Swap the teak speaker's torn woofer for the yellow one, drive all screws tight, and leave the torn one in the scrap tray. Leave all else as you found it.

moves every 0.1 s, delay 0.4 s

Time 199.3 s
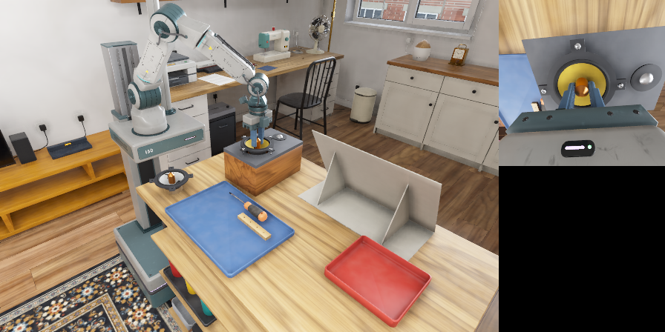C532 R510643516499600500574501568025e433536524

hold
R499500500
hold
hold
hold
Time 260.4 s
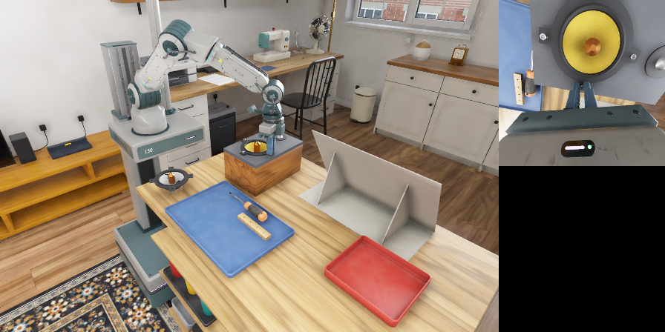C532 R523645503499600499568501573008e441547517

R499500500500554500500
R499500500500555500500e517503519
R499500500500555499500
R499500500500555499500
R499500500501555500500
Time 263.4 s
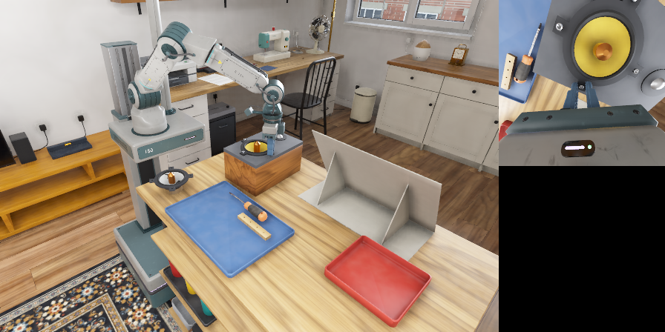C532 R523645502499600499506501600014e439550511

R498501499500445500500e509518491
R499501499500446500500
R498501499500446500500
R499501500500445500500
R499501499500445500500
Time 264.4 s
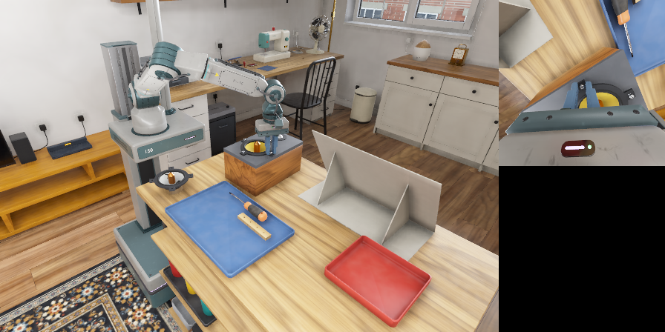C532 R524645504501600500410501456014e434563496

hold
hold
hold
hold
hold
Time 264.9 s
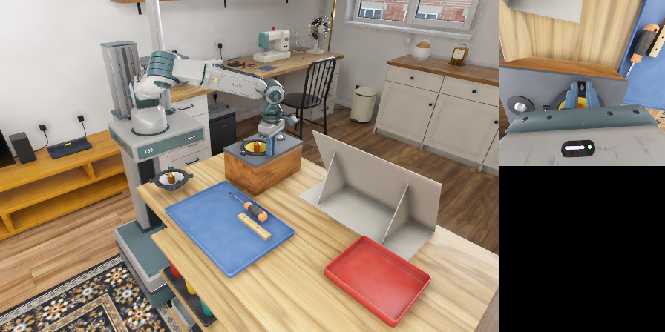C532 R524645504501600500442501419014e433566494

R499502499
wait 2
R499501498500523500493e517502510
R499501498501547500500
R499501500501555500500
R498501500500555500500
R499501500500554500500e519492519
R499501500500554500497
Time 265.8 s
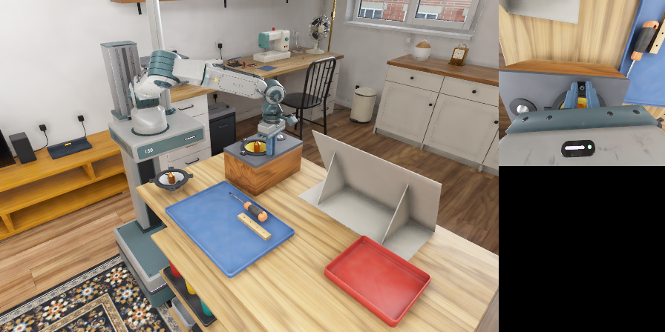C532 R524645503501600500424501435008e433564495

R499501500500555500500
R499501500500555500500e520495519
R500501500501555500500
R500501500501552500500
R500501500500539500500
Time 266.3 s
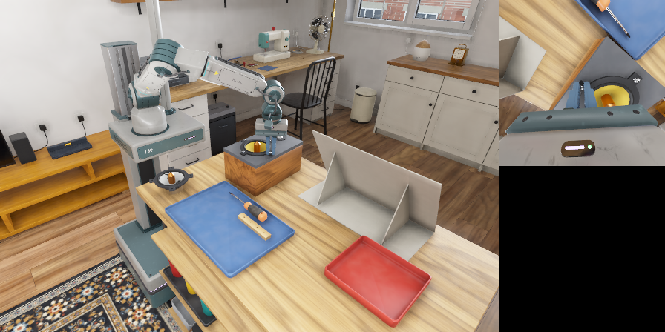C532 R524645502501600499406502533008e435556502

R500501500500526500500
R501501500500519500500
R501501500500518499500
R501501499500518499500
R501501499500520500500
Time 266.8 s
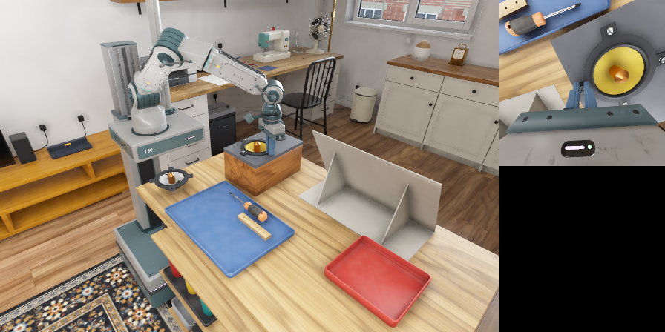C532 R523645502500600499466501594008e438552508

R501501499500533500500e517504512
R501501499500544499500
R501501499500538499500
R501501499500526499500
R501501499500519499500
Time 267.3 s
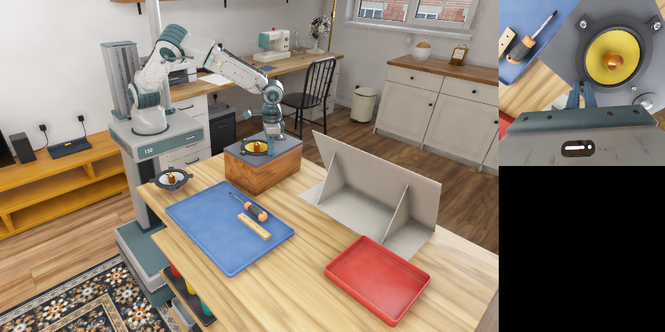C532 R523645502499600499505501600008e439550511

R501501499500517499500
R501501498500518500500
R501501498500521500500
R501501498500533499500
R501501498500544499500
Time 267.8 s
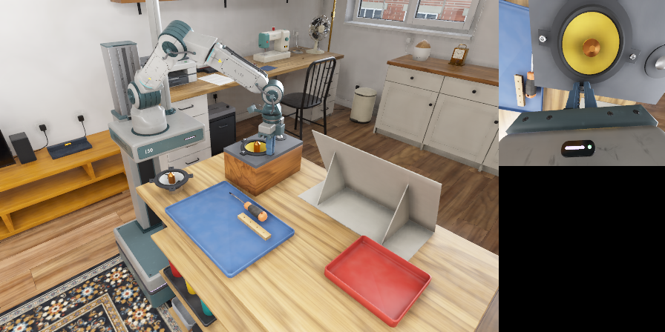C532 R522645503499600500561501579008e441548515

R500501498500538500500
R500501498499525500500
R500501498499519499500
R500501498500518499500e513506508
R500501498500518500500
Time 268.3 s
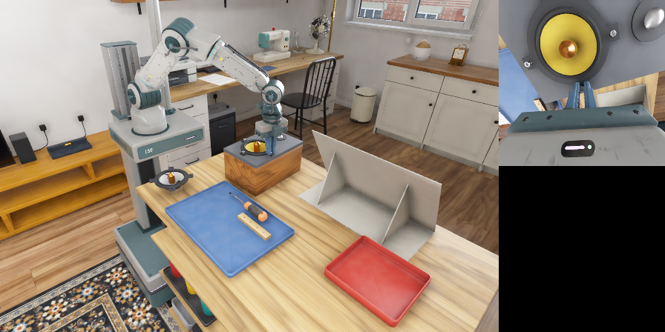C532 R522645503498600501596501529008e443546520

R499501498500520500500
R499501498500533500500
R499501499500545500500
R499501499500538500500
R499501499500525500500
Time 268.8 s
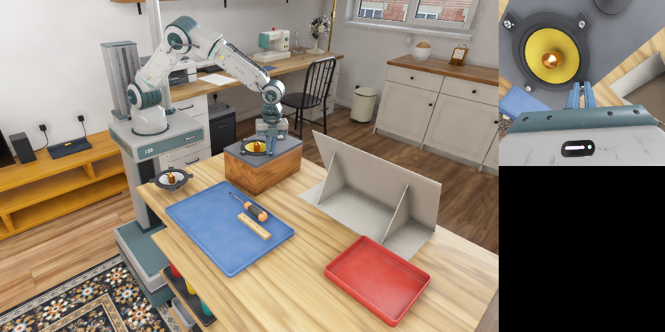C532 R522645504499600501600501496008e444545523

R499501498500519500500
R498501498500518500500
R498501498500518500500
R498501498500520500500e512506509
R498501499500533500500
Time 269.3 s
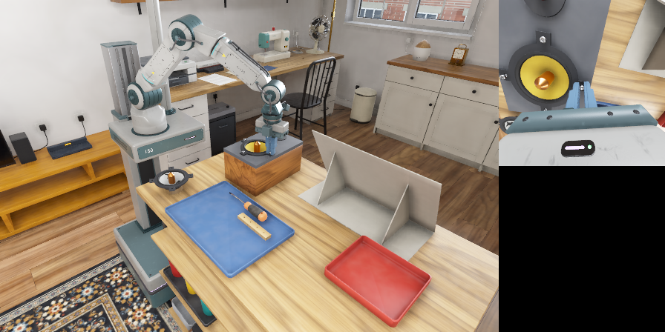C532 R523645504499600501579501439008e447544528

R498501499500547500500
R498501499500554500500
R498501499500551501500
R498501499500532501500
R498501500500507500506
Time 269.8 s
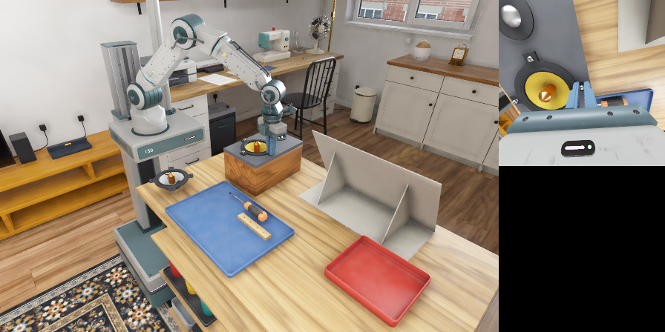C532 R523645504501600502531501405008e449543532

R498501500500478500500e506506498
R499501499500456500500
R499501498500447500500
R499501499500445500500
R499501499500445500500
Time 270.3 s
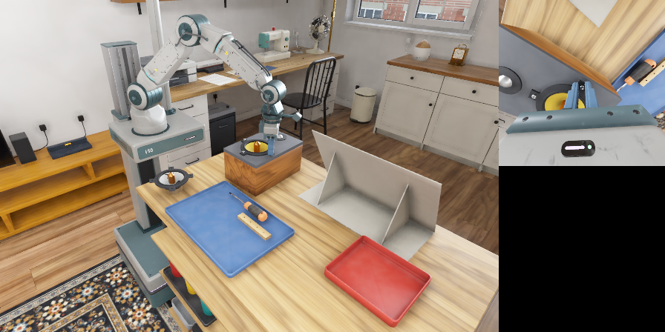C532 R523645504501600501488501401014e450543535

R499501499500445500500
R498501499500445500500e503510488
R499501499501445500500
R499501498501446500500
R499502499500446500500
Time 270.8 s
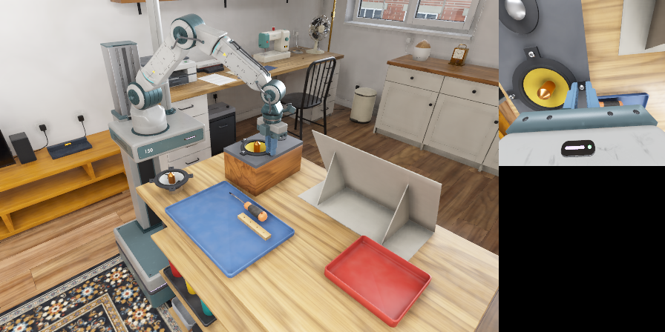C532 R523645504499600501578501437014e446544527

R499502500500445500500
R498502500500445500500
R498502499500445500500
R499502499500445500500e507515489
R499501499500446500500
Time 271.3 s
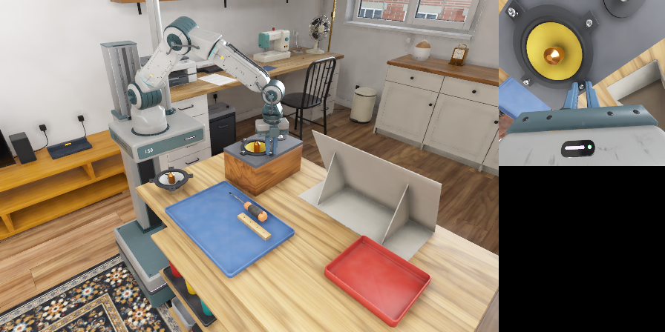C532 R523645503499600500594501535014e443546519

R499501499500446500500
R498501499500445500500
R499501499500445500500e508518490
R499501499500445500500
R499501498500445500500
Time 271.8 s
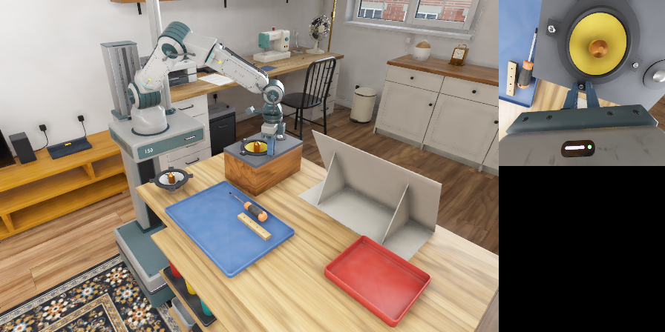C532 R523645502500600499517501599014e439550511

R498501499500445500500
R498501500500446500500
R498501499500446500500e511519493
R499501499500445500500
R499501498500445500500
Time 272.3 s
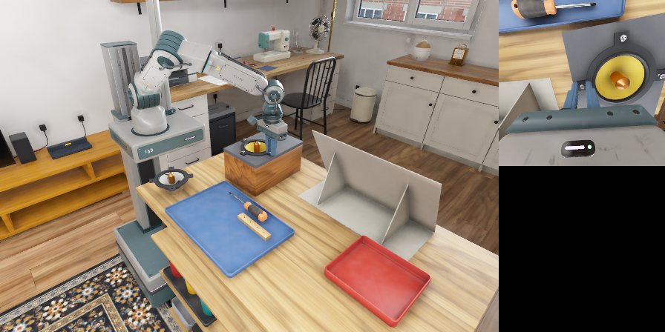C532 R524645503501600499423501564014e436556503

R499501499500445500500
R499501500500445500500e513519496
R499501499500449500500
R498502499500469500500
R499501499500489500500
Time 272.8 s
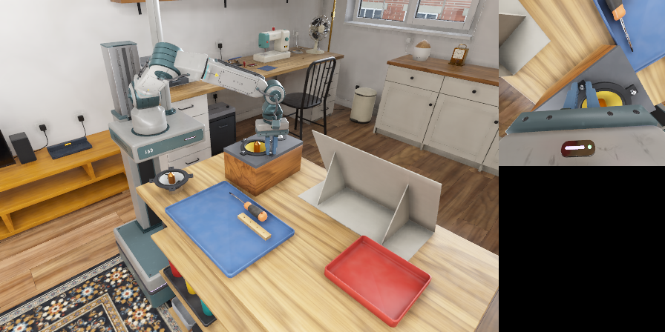C532 R524645503501600500410501456014e434563496

hold
hold
R499501500501524499493
R499501500501547499500
R498500500500495500500
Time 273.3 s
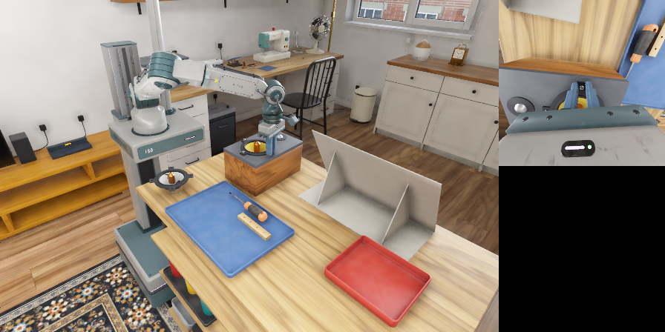C532 R524645503501600500442500419014e433567493

hold
hold
hold
R499500500500500500500
R499500500500500500506
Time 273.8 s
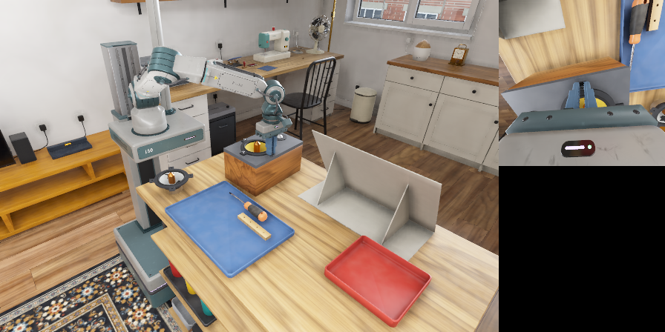C532 R524645504501600501434501425009e433565494

hold
hold
hold
R498501499
R495495499
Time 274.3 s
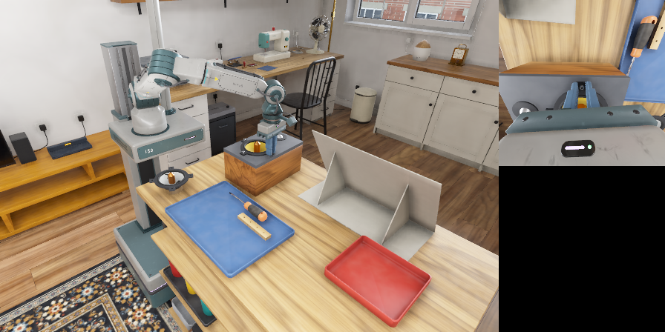C532 R524645504501600500434501425015e433565495

R491487498e507498506
R479488498e497494502
R466496498
R461500498
R462500498
R467501499
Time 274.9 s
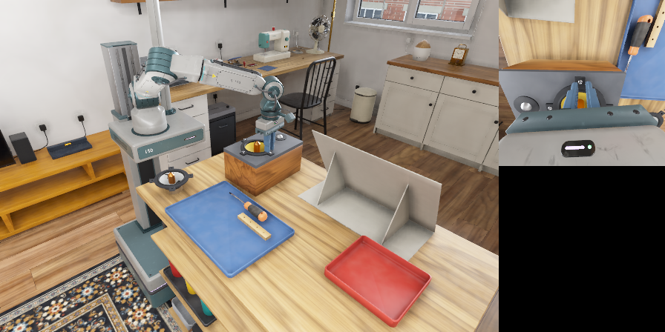C532 R520641504501600500434501425015e429562494

R472503500
R480506500
R488508500
R494507499
hold
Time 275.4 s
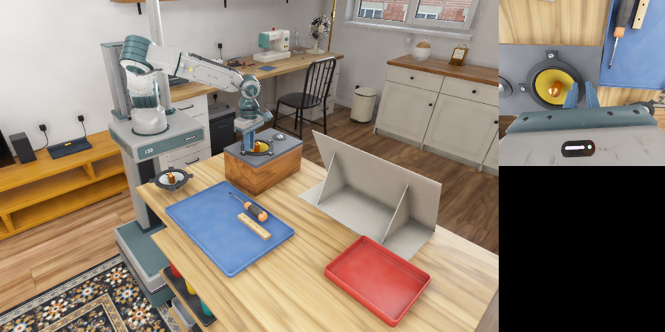C532 R500641504501600500434501425015e413555492

R498501499
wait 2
R500503500500499500500
R500505501500501500500
R499505500500518500500
R499502499500540500493e521491514
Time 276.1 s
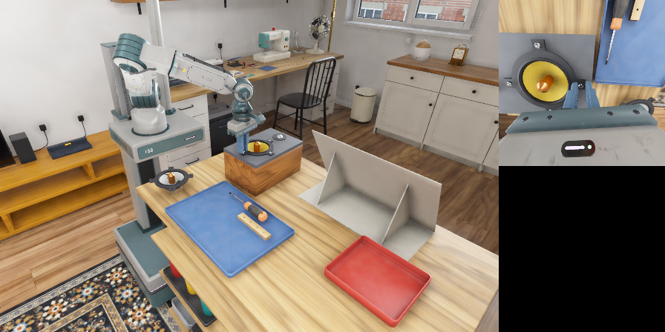C532 R498643504501600500434501425015e410554492

R499500499500552500500
R499501500501555500500
R499501500500555500500
R499501499500555500497e523488521
R499501499500555500505
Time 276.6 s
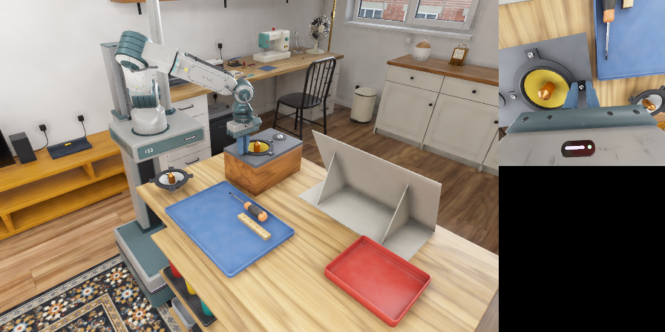C532 R498645504501600500410501456009e413550496

R498501499500554500500
R498501499500554500500
R498500499500555500500
R498500499500555500500e522494520
R498500500500555501500
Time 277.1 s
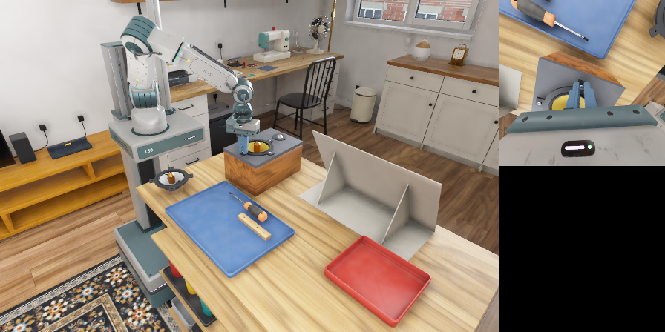C532 R498645504501600499417501556008e417542506

R498500500501555500500
R498500500501554500500
R498500500500554500500
R498500500500555501500
R498500500501555500500e519500517
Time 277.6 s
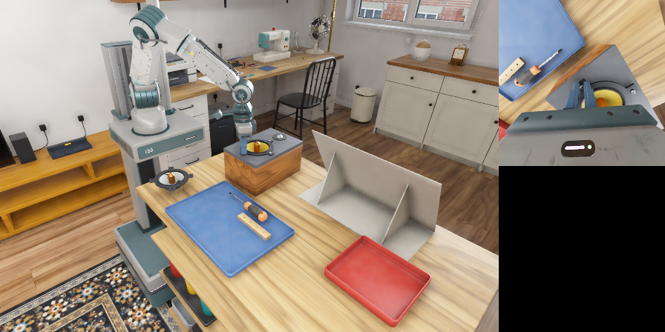C532 R498645503499600499507501600008e422536515

R499500500501554500500
R499500500500554500500
R498500501500555500500
R499500501500555500500
R499500500501554500500
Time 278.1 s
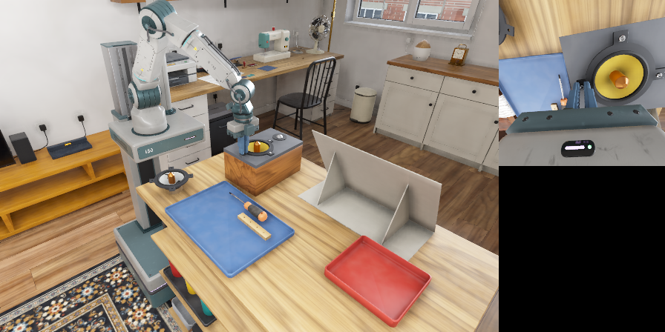C532 R497645504499600500590501544008e426533524

R499500500501554500500e516502515
R499499500500555500500
R499499500500555500500
R499499500500554500500
R499499500500554500500
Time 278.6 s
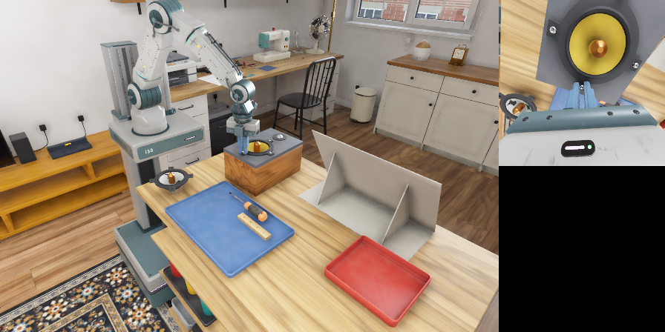C532 R497645504500600501584501445008e431531532

R499499500500553500500
R499499500500536500500
R499499500500513500515
R499499500500484500506e505503499
R499500500500459500500
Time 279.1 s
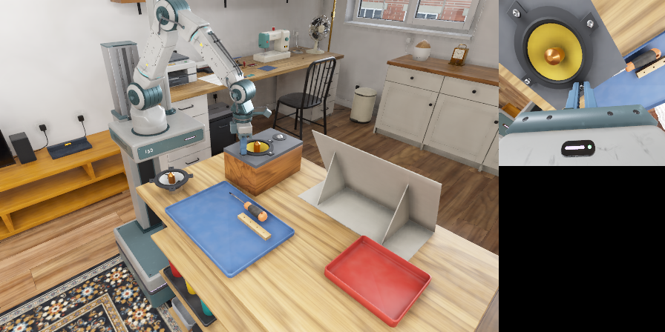C532 R498645505500600501495501400008e436531539

R498501498501447500500
R499502498501444500500
R499501498500445500500
R499501499500445500500
R499501499501445500500
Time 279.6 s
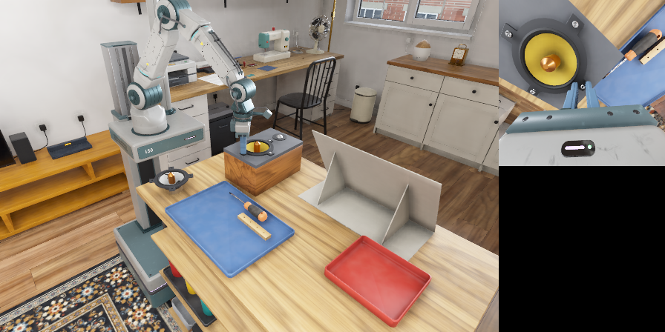C532 R498644505500600501513501401014e434531536

R499501499501445500500e502506488
R498501499500446500500
R498501499500446500500
R499501499501445500500
R499501499501445500500
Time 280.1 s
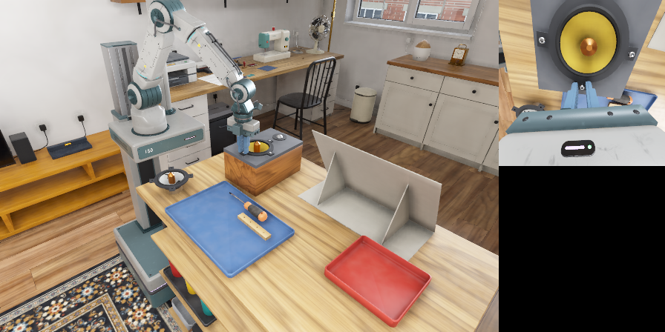C532 R497644505499600501592501462014e429532529

R499501499500445500500e503509487
R499501499500445500500
R498501498500446500500
R498501499500446500500
R498501500501445500500
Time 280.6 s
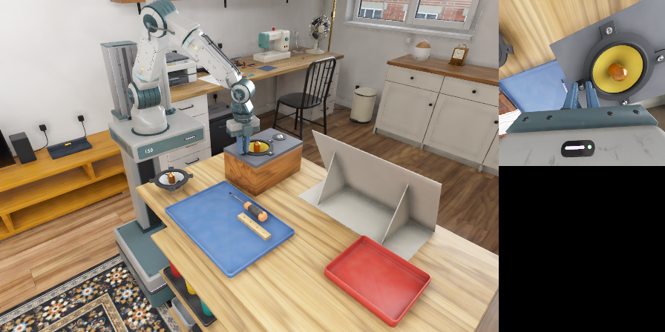C532 R497644504499600500580501561014e425534521

R499501499501445500500e504514483
R499501498500445500500
R499501498500446500500
R499501500500446500500
R499501499500445500500e506518484
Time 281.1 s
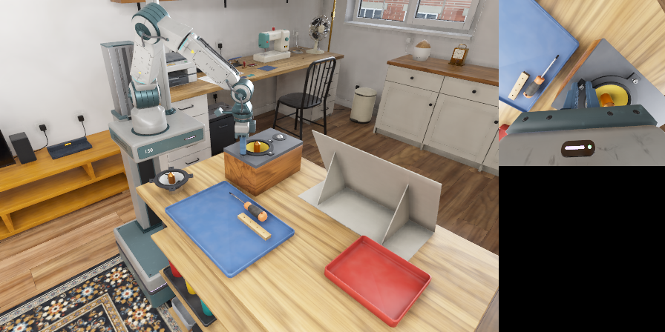C532 R497644504499600499488501599014e420538512

R498501499500445500500
R498501499501446500500
R499501499501445500500
R499502499500445500500
R499502499500445499500e510521486
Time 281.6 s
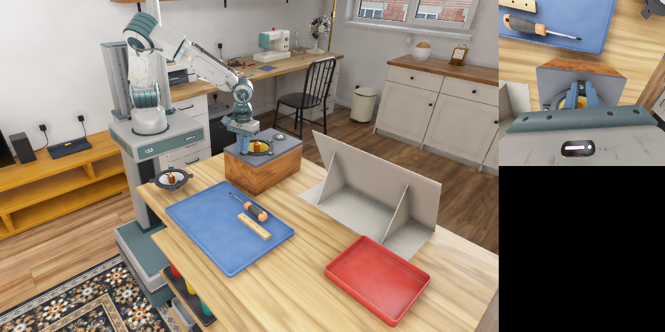C532 R498644504500600499408501539014e415545502

R499501500500447500500
R498501499500464500500
hold
hold
hold
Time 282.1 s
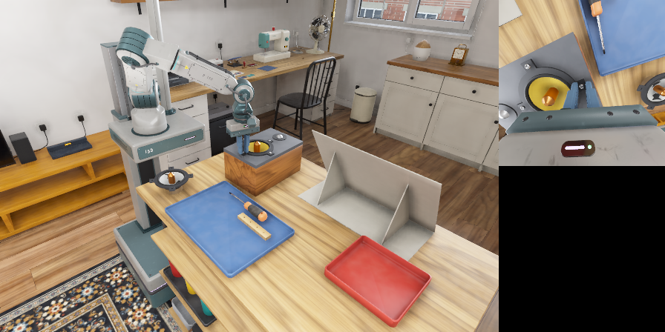C532 R498645505501600500420501441014e411554492

R499501499501523500493
R499501499501546500500e521489516
R499500499500554500500
R499500499500555500500
R499500499500555500497e523486521
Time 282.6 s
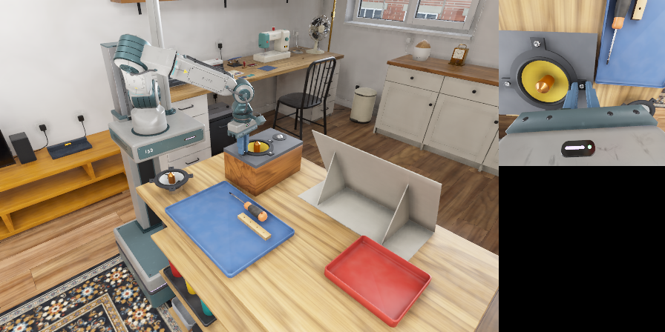C532 R498645505501600500431501428014e411554493

R498500499500555501500
R498500499500555501500
R498500499500555501500
R498500499500555500500e522491521
R497500499500555500500
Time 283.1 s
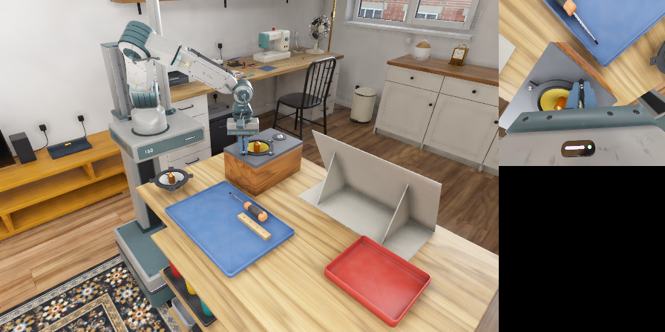C532 R498645504501600500405501531008e415545502

R497500499500554501500
R497500499500554501500
R497500499500555501500
R497500499501555501500e520497519
R497500499501555501500
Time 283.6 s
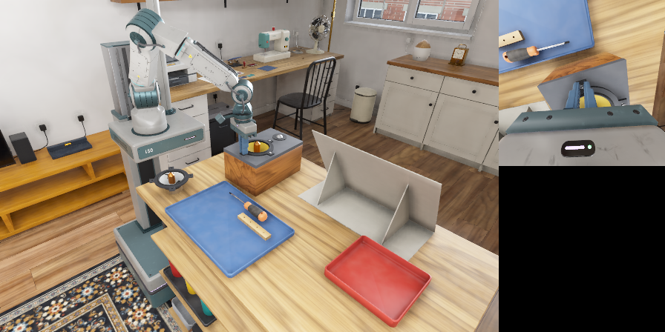C532 R498645503501600499470501595008e420538512

R497500500500555501500
R498500500500554501500
R498500500500554500500
R498500500500555500500e518500517
R498500500501555500500
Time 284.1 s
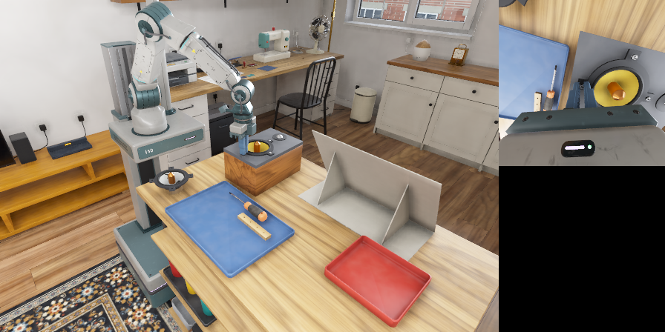C532 R497645503499600500567501574008e425534521

R498500500501554500500
R499500500500554501500
R499500500500555501500
R500500500500555500500
R500500500500555499500
